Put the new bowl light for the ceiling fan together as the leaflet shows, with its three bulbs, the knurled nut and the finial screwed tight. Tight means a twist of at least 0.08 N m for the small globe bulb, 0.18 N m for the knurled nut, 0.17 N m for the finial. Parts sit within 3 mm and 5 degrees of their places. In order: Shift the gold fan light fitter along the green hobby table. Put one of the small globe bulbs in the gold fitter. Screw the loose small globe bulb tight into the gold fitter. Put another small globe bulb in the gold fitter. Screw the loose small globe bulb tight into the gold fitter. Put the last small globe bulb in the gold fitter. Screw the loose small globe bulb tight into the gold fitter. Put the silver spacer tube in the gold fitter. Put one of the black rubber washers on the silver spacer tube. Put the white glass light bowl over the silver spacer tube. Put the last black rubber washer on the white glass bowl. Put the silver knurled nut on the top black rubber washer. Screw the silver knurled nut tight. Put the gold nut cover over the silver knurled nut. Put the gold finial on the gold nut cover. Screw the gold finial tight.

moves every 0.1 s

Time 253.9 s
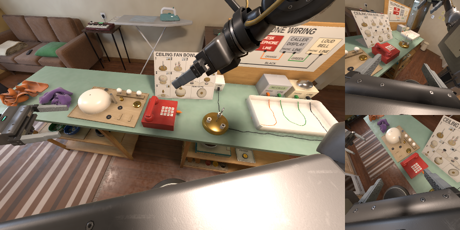C554 R511549321444576533553503584110e610498313 L413580303590529532536492407110e345572215 E489554

R500500500500500500460
R503499507500500500460 L496500505
R508499519500500501460 L488499513
R521499529501501501500 L482503519498496504500
R536500533501502501460 L481510521494490509500
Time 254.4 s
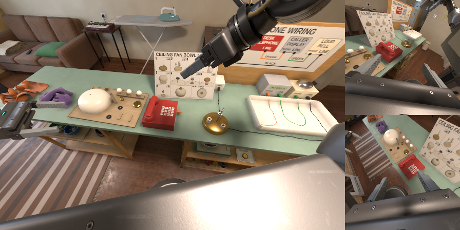C554 R517548329443575534554502584073e615503313 L408581309588533535540491409110e344567217 E489554

R549503530502502502460 L485516518491484513500
R555506524502501502500 L488517513490481515500
R556511520502502502500e548538470 L490518509491478515500e500495496
R556516518502502502500 L490518508493477514500e501502495
R553522515503502502500 L490521507495476512500
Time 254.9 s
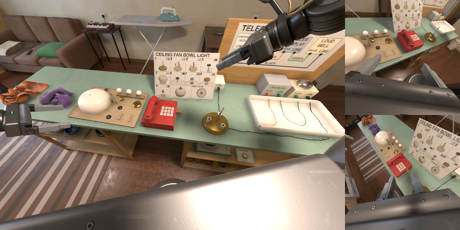C554 R544554340441572538556502583040e639522301 L401590315561557555571492430110e343562217 E489554

R551527512503502502500 L491521506497476512500
R549534508502503502500 L494522504498480509500
R546539505502503502500 L496521502500487506500
R540544503502502502500 L498516501500493503500
R535548501503502502500 L498508500
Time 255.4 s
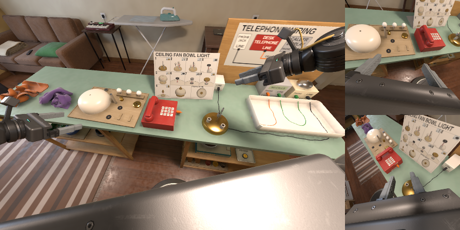C554 R567573344440568543559501581040e654544280 L399600316538564567587500451110e343564216 E489554

R530551499502503502500
R526553496502503502500
R521556494502502502500
R517559493502501502500e505516468 Le500500499
R512557492502501502500
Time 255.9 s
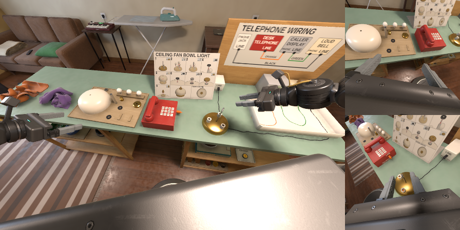C554 R578601341439564547561500579040e659554261 L399600316538564567587500451110e343564217 E489554

R508553492502502502500 L500501500
R506546492
R503535494501501501500
R501522497
hold
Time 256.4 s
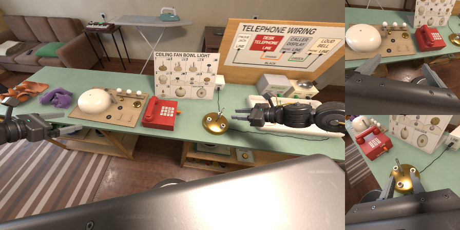C554 R581620338439562550563500578040e659556257 L399600316538564566587500451110e343564216 E489554

hold
hold
hold
R498501500
R490506504
R482511509
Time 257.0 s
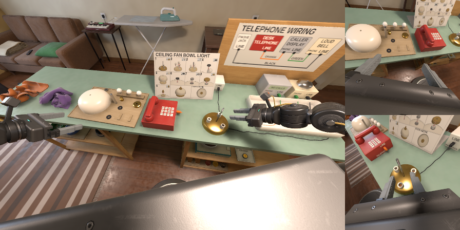C554 R579621339439562550563500578040e659556259 L399600316538564566587500451110e343564217 E489554

R477515513
R477517514
R480517513
R483515512500500501460
R487512510
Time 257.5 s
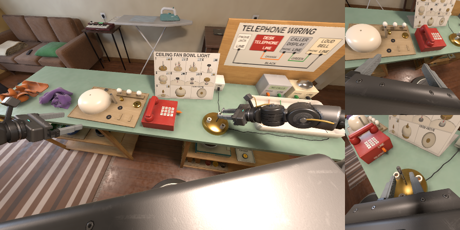C554 R568629346439562549563500578029e656556277 L399600316538565566587500451110e343564216 E489554

R490510508
R494506504
hold
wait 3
E507498
E526493
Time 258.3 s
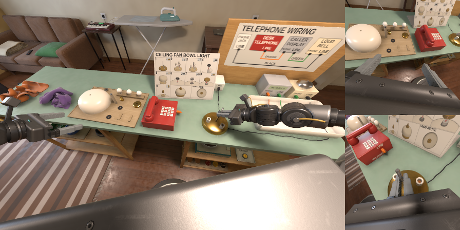C553 R566631348439561550563500577008e654556282 L399600317538564566587500450110e343564217 E490554

E556486
E589478
E620470
E643464
E656460
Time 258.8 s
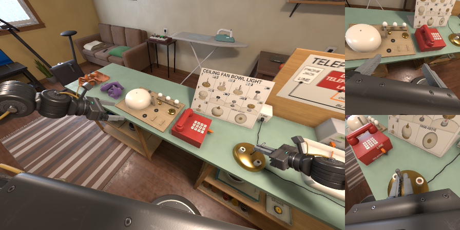C547 R610633307467561572591500542008e660559209 L446602352563564543557500418110e353566286 E516547

E659460
E652462
E632467
E605473
E569482
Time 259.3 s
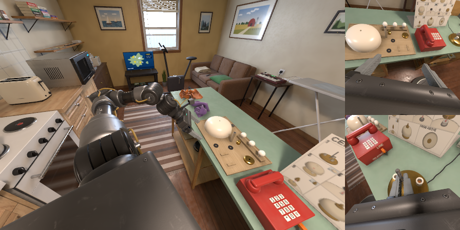C536 R633637211524561575595500469008e604562106 L543606356576564489486500401110e430570371 E558536

hold
hold
hold
hold
hold
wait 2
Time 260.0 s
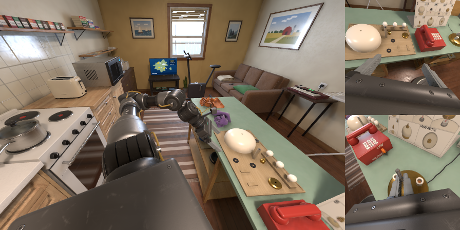C534 R630637194534561572590500457008e587563093 L559607349574564479473500404110e449571379 E566534

E490504
E465515
E431529
E398542
E377551
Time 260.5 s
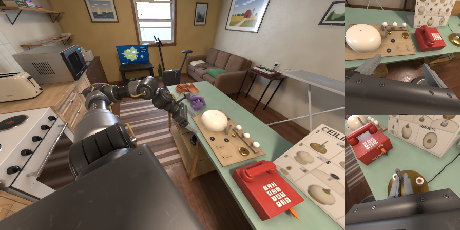C541 R634635231513561578599500484008e621561123 L524605361576564500500500400110e410568360 E550541

E373553
E387547
E419534
hold
hold
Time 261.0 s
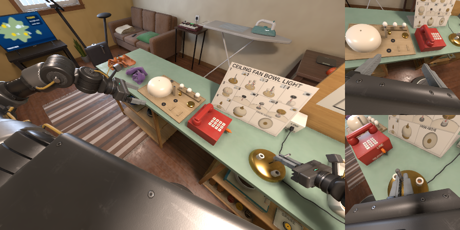C552 R619631294476561575595500531008e656557191 L461601359568564535546500411110e361564305 E523552

hold
hold
hold
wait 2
R500491500
R498480502499499500500
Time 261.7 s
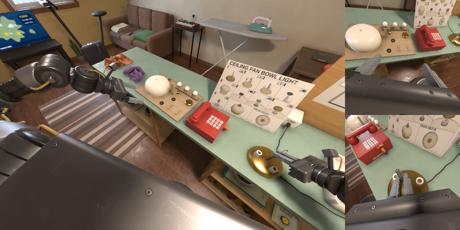C553 R618631295475562575595500532008e657557192 L460601358567565536547500412110e360564303 E522553

R489471510500497500500
R476470520503493500500
R466478526503491500500
R464489529502490500500
R470497525501492500500
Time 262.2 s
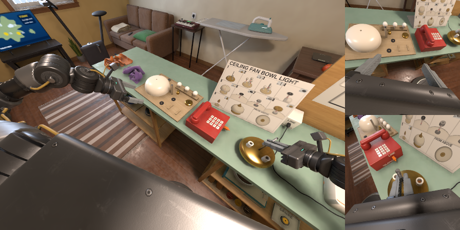C553 R605623306466562571590500544008e659554204 L460601358567565536547500412110e360564303 E522553

R477499518500494501500
R488496508
R495494502501499500500
hold
hold
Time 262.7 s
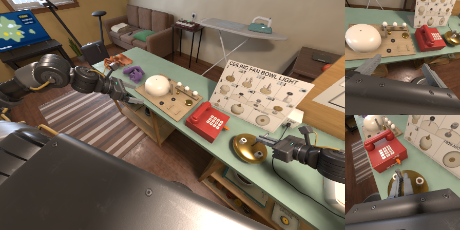C553 R601623309463562569588500547008e659555213 L460601358567565536547500412110e360564303 E522553

hold
hold
hold
hold
R499496498501500500500
hold
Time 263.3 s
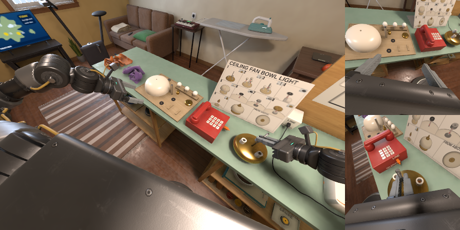C553 R600623309463562569588500547008e659555213 L460601358567565536547500412110e359564303 E522553

hold
hold
R499505499
R499513500
R500518499
R501515499
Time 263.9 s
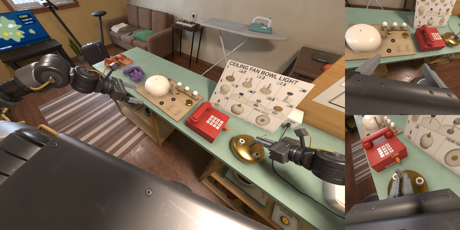C553 R600628310463561570588500547008e659557214 L460601358567565536547500412110e359564303 E522553

R500510498
R499505497
R499501498
hold
hold
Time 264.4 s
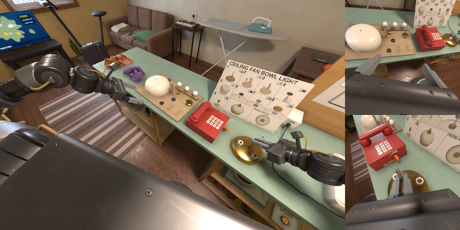C553 R601631310463561570588500547008e659559215 L460601358567564536547500412110e360564303 E522553

R499499498
R499499499500500500527
hold
hold
hold
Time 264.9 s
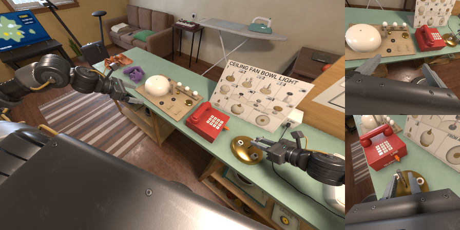C553 R600631310463561570588500547035e659559215 L460601358567564536547500412110e360564304 E522553

hold
hold
hold
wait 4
R501500500
hold
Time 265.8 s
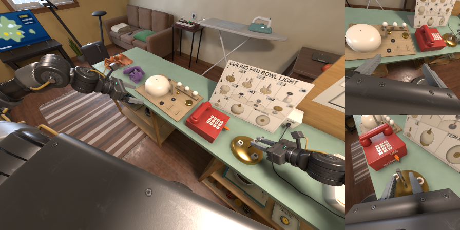C553 R601631310463561570588500547035e659559215 L460601358567564536547500412110e360564303 E522553

hold
R500500500
hold
L500499500
R500495500e500492503 L500495500e500498500
R500488500e500485503 L500488500e500490500
R500479500e500479501 L500479500e500481500
R500474499e500476499 L500473500e500474500
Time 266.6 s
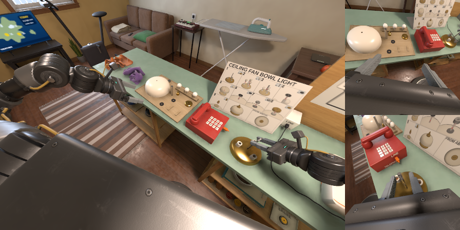C553 R601630310463561570588500547035e659558215 L460600358567565536547500412110e360564303 E522553

R500471499e500474499 L500470500e500471500
R500472500e500474500 L500472499e500473500
R500475500e500476501 L500476500e500476500
R500478501e500478501 L500479500e500479500
R499481500e500480501 L500481500e500481499
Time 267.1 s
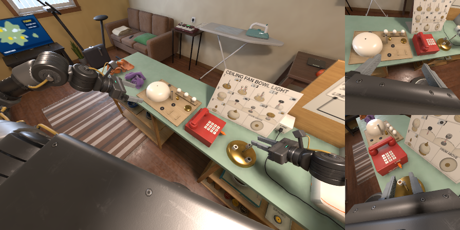C553 R601629310463561570588500547035e659556215 L460599358567564536547500412110e360562304 E522553

R499487500e500483503 L500487500e500486498
R500494500e500492501 L500494500
Re500498501
hold
hold
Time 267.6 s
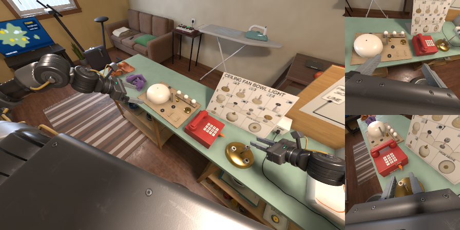C553 R601631310463561570588500547035e659558216 L460600358567565536547500412110e360564304 E522553

hold
R504491492 L497503513494495499460
R509483484 L491509527487488498460
R516475476499502500500 L478516536477479497460
R522474473498505500500 L467523535470472496460
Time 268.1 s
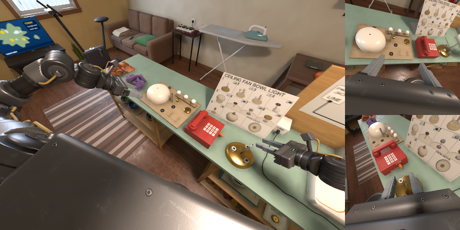C553 R604625304464562570589500546035e659555206 L456604367564569534560484421084e363568308 E522553

R530482474498509499500 L459524532467467496460
R536494477498512499500 L458524527467464497500e510504514
R533502484498510499500 L459522523468463498500e508494514
R525503491499507500500 L461522520469461499500e506487513
R513502496 L461521519471459500500e506485513
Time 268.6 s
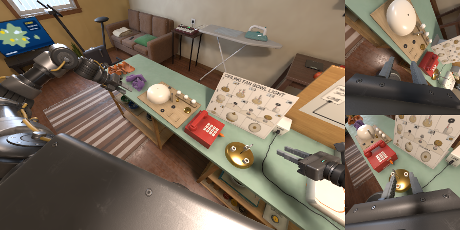C553 R619621295475564573595500532035e656555188 L436615381550583526587452488044e367568315 E522553

L461521517473458501500e508488514
R500499500 L460519515475458501500e509490515
L460520514476457502500e511490517
L461519513478456503500e512490518
R500500500 L461519513479455505500e514488517
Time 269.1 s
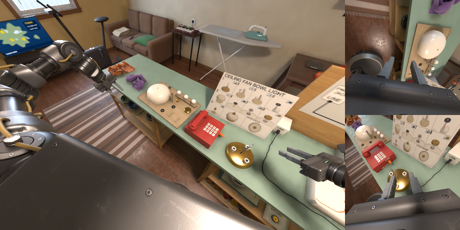C553 R620621294476564573595500531035e656555187 L416626389532593517564466568044e372562322 E522553

L459520512482455506500e514488518
L457521511484455507500e516490519
L453522510485453507500e518490519
L451522509487453508500e521491521
L447523507490455509500e521495520
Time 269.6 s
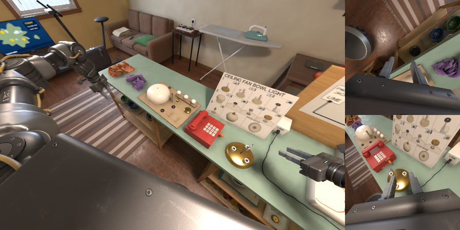C553 R620622294476564573595500531035e656555187 L396635393514599507502493600044e380557331 E522553

L448522504492460509500e524498520
L456518500495470508500e519503515
L469512498497482506500e513504509
L484507497499491503500e504506504
L494503499e501504501
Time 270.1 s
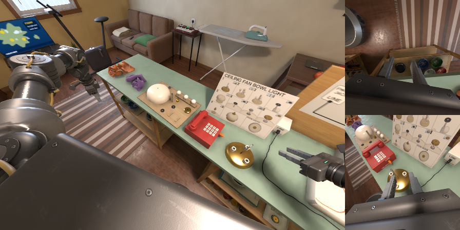C553 R620622294476564573595500531035e656555187 L375644394500600500450500586044e388558337 E522553

hold
hold
hold
hold
hold
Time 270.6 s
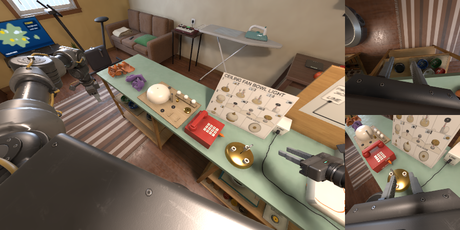C553 R620622294476564573595500531035e656555187 L375644394500600500449500586044e388558337 E522553

B500500494
B500500482
B500500468
R502500499 L502499501 B500500455
L503499501 B500500445
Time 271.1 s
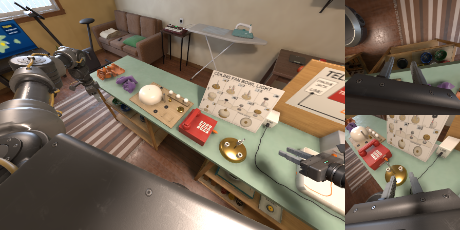C553 R620622294476564573595500531035e657555191 L375644394500600500449500586044e386559335 E522553

R502500498 B500500436
B500500429
L500500500500501500500 B500500422
L501499500 B500500419
B500500419
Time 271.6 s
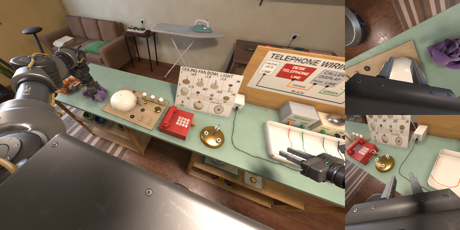C553 R620622294476564573595500531035e657555192 L375644394500600500450500587044e385559334 E522553

L501499500 B500500419
R500500499 B500500424
B500500429
B500500438
B500500448
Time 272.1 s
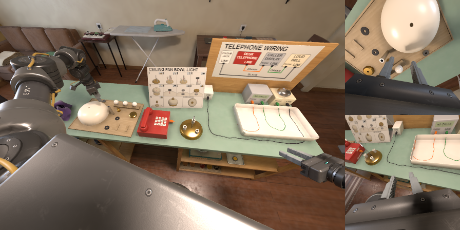C553 R620622294476564573595500531035e656555190 L375644395500600500450500587044e386559336 E522553

R499500501 L498501500 B500500459
B500500472
R499500501 L498500499 B500500485
R498499501 L498500498500499500500
hold
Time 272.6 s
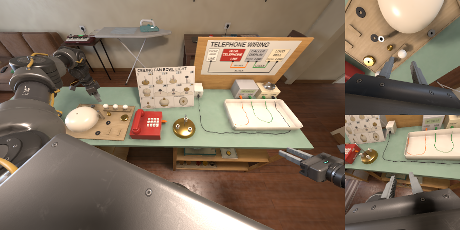C553 R620622294476564573595500531035e656555187 L375644394500600500449500586044e388558338 E522553

hold
hold
hold
L502508501
L503516502
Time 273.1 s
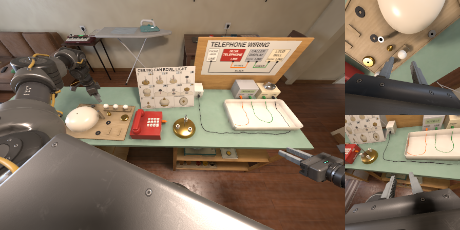C553 R620622294476564573595500531035e656555187 L375645394500600500449500586044e389559338 E522553

L503519502
L503517502500501500500
L501510501
hold
hold
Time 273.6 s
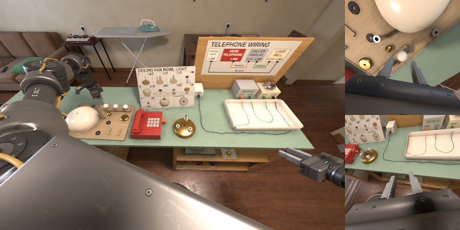C553 R620622294476564573595500531035e656555187 L376652395500600500450500587044e392563339 E522553

hold
L500500500
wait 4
L501499500
hold
hold
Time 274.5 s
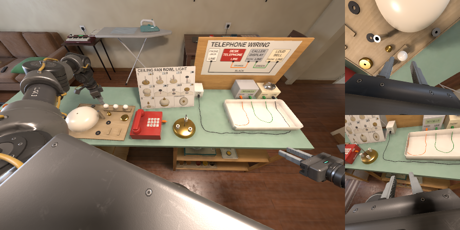C553 R620622294476564573595500531035e656555187 L376652395500600500450500587044e392563339 E522553

L500500500
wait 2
L501511501
L503523502
L503529502
L501527501500500500497
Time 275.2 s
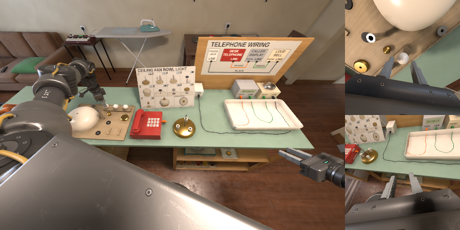C553 R620622294476564573595500531035e656555187 L377660396500600500450500587044e396568341 E522553

L500522500
L500515500500500500497
L500507500
L500503500500500501497
L499500500
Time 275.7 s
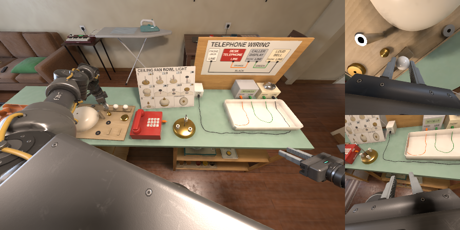C553 R620622294476564573595500531035e656555187 L377666396500600500450500587035e402574343 E522553

L500500500500500500497
hold
L500500500500500500497
hold
L500492500
L500478500
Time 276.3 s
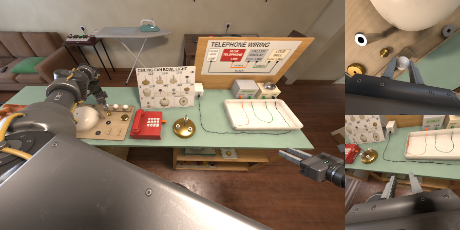C553 R620622294476564573595500531035e656555187 L377665395500600500450500587033e402574343 E522553

L505462499500498500500
L515451496500496500500
L528448494501494500500e464460483
L541454492501493500500e475461486
Re500501500 L554465489500492499500e488466493
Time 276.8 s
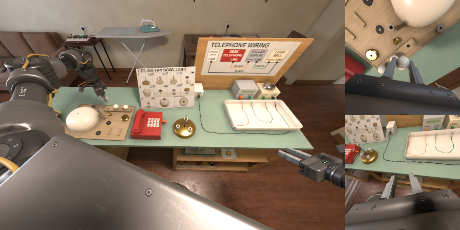C553 R620622294476564573595500531035e656554188 L385646394499600501445499583033e386557336 E522553

Re500505499 L559476488499491499500e500473500
L562483487499490499500e509476505
L564487487499489499500e513482509
L564492486499489499500e518486512
L565496486499488499500e525492516
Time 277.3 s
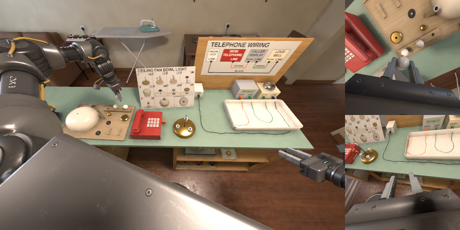C553 R620622294476564573595500531035e656555187 L417634388500600501430499572033e389545338 E522553

L566497487499488500500e529494518
L566499487499488500500e533493519
L565501487500488499500e537493519
L565502487500488499500e541497519
R500500499 L565503487500488499500e543501518
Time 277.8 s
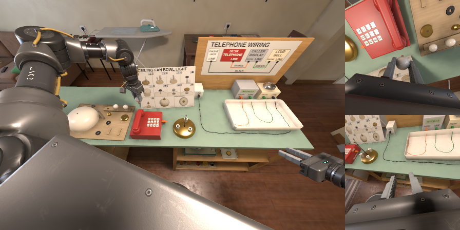C553 R620622294476564573595500531035e656555187 L450634381499600501417499555033e406542347 E522553

L564503488499489499500
L564503487499489499500
L565504487500489500500
L565505487500489500500
L564504487500489500500e556505507
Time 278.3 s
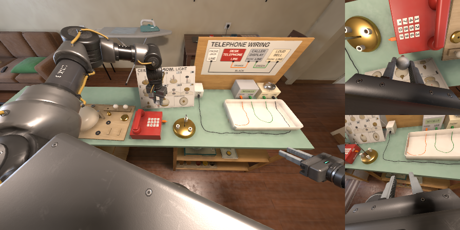C553 R620621294476564573595500531035e656555187 L483635375499600500407499538033e431545354 E522553

L563504487500490499500e555503504
L563503487500491499500
L563502487500492499500
R499501500 L560502488500493500500
L552500490501495500500
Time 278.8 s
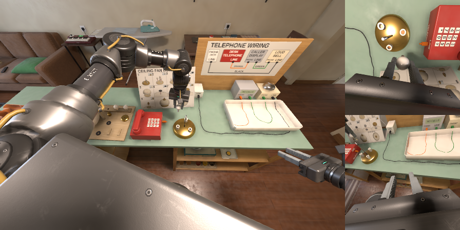C553 R620623294476564573595500531035e656555188 L515638368500600499403500523033e460549354 E522553

L539498492501497500500
L522498495500498500500
L509498498500499499500
hold
hold
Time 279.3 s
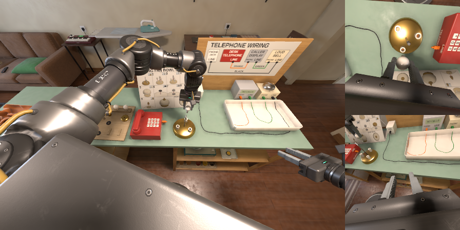C553 R620623294476564573595500531035e656555188 L526638366500600500402500520033e470550352 E522553

hold
hold
L499513500
L499526500
L498536500
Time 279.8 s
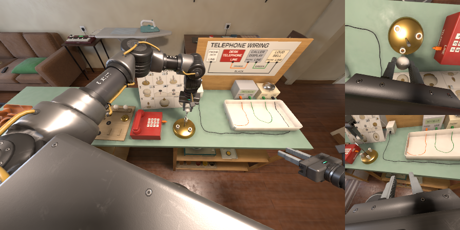C553 R620623294476564573595500531035e656555188 L525641366500600500402500520033e470553352 E522553

L500535501
L500528500
L500519499
L500514499
L499511500
